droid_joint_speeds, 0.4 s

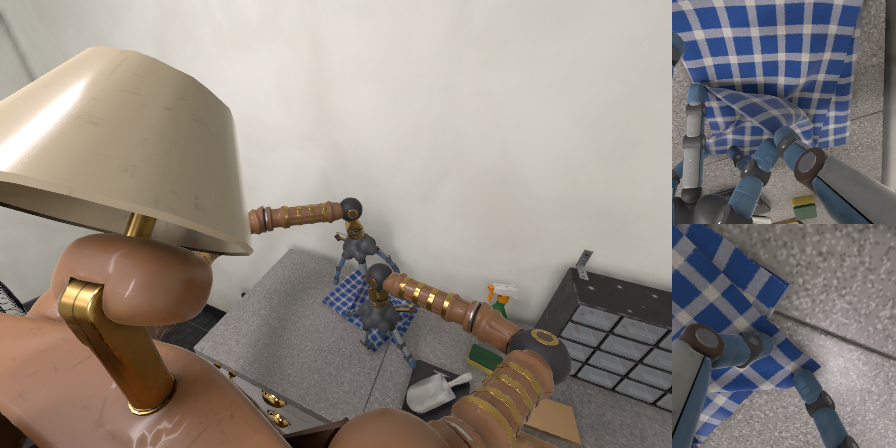R joints 34 82 -101 107 -100 86 97, 619 -89 929, -2 -7 -100, -93 38 0, 33, tips 0 -27 179, 144 0 159, 0 26 179, -145 0 159. L joints 27 86 -87 81 94 -79 -102, 780 21 1045, 1 -26 -97, 91 41 -10, 0, tips 0 1 180, 116 0 177, 1 -16 180, -116 0 177. Torso joints 366. Camera -27 -231 1837, 75 35 -55, 43 -90 1

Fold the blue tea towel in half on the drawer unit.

[0.00, 0.00, 0.00, -0.02, 0.00, 0.00, -0.02, 0.88, 0.000, 0.012, 0.000, 0.000, 0.000, 0.000, 0.000, -0.012, 0.000, 0.000, 0.000, 0.000, 0.00, 0.00, 0.00, 0.00, 0.00, 0.00, 0.00, 1.00, 0.000, 0.000, 0.000, 0.000, 0.000, 0.000, 0.000, 0.000, 0.000, 0.000, 0.000, 0.000, 0.000]
